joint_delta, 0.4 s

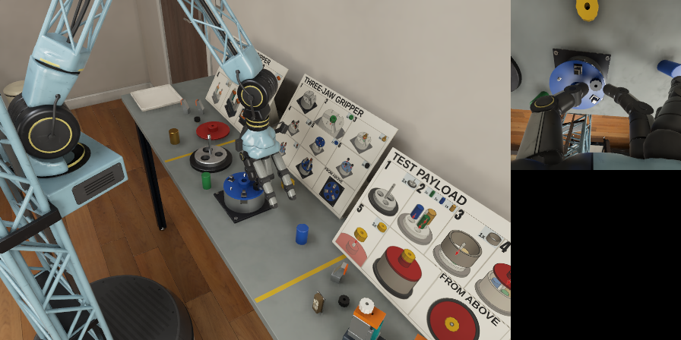R joints 15 29 -36 125 29 35 37, 424 -370 107, -1 0 -100, -32 -95 0, 25, tips 0 -25 176, 30 124 157, 0 23 178, -30 125 157. Torso joints 538. Camera -240 -891 784, 62 49 -61, 63 -78 0

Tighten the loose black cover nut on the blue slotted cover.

R603474624497393481114501t500500500i500500500m500500500r500500501
